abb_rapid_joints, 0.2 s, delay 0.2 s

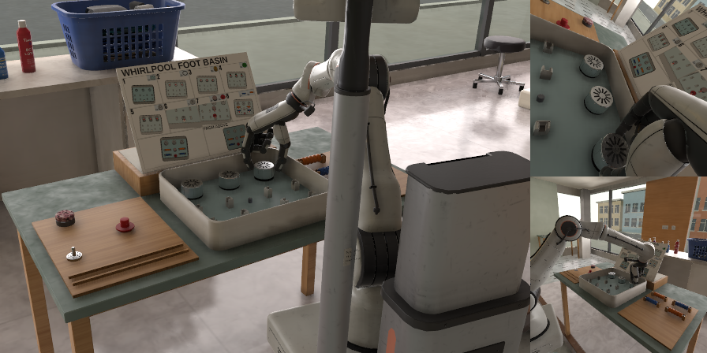R joints 14 29 82 20 77 -116, 692 -7 55, 2 2 -100, 45 89 3, 34, tips 21 28 176, 21 105 178, 9 62 105, -14 57 93, -30 56 84. Torso joints 347. Base. Camera -795 582 754, 84 -34 -42, -36 -93 2
MoveAbsJ [13.6,28.6,82.1,20.1,77.3,-115.6], vmax, fine, tool0;
g_MoveTo 34.4;
Set_thumb [21.2,27.6,176.5];
Set_index [21.2,104.7,178.4];
Set_middle [9.0,62.0,105.0];
Set_ring [-13.8,56.7,93.4];
Set_little [-30.5,55.6,84.3];
Set_torso [347.0];
Set_base [0.0,0.0,0.0];

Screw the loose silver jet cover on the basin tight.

MoveAbsJ [12.5,21.6,92.7,27.1,59.0,-95.8], vmax, fine, tool0;
g_MoveTo 16.9;
Set_thumb [22.8,45.7,173.5];
Set_index [23.3,87.0,175.4];
Set_middle [9.0,62.0,101.0];
Set_ring [-13.8,56.7,89.4];
Set_little [-29.5,56.6,80.3];
